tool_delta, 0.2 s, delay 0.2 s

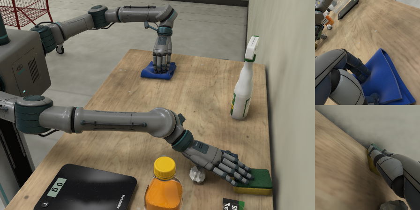R 164 662 578, 26 96 -10, 89 -28 -37, 27, tips 55 104 74, 26 141 91, 4 151 96, -18 143 91, -39 120 81. L 6 624 1144, 1 100 0, 19 0 98, 37, tips 15 -25 122, 21 -79 123, 4 -75 122, -13 -72 119, -28 -74 107. Camera 1529, 0 58 81, 100 0 0

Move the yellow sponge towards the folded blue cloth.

R557441486502502493498t500500500i501499501m501497503r500498502l500500500 L500502503499500500502t500502501i500499500m500501500r500500500l500499500
